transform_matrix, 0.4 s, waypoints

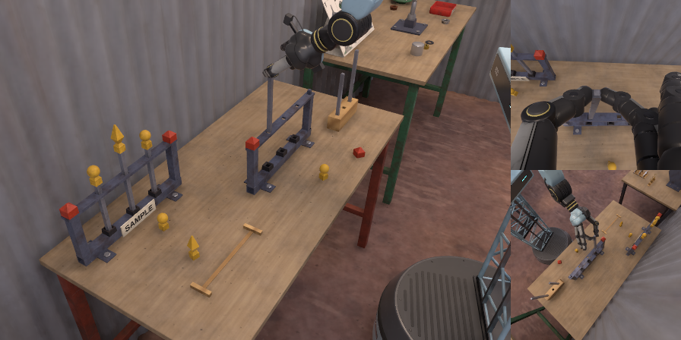R 751 -47 388, 72 -29 -63, -35 -94 4, 6, tips 0 -15 175, 30 102 174, 0 14 177, -30 94 176. Base. Camera 519 1135 964, 18 -77 -61, -97 -23 0
matrix: 0.600 -0.347 0.721 0.751 -0.192 -0.937 -0.291 -0.047 0.776 0.037 -0.629 0.388; gripper: 0.006; thumb: 0.000 -0.015 0.175; index: 0.030 0.102 0.174; middle: 0.000 0.014 0.177; ring: -0.030 0.094 0.176
base: 0.000 0.000 0.000

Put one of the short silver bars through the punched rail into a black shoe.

matrix: 0.592 -0.356 0.723 0.751 -0.199 -0.934 -0.297 -0.046 0.781 0.032 -0.624 0.274; gripper: 0.000; thumb: 0.000 0.002 0.167; index: 0.030 0.108 0.170; middle: 0.000 -0.013 0.165
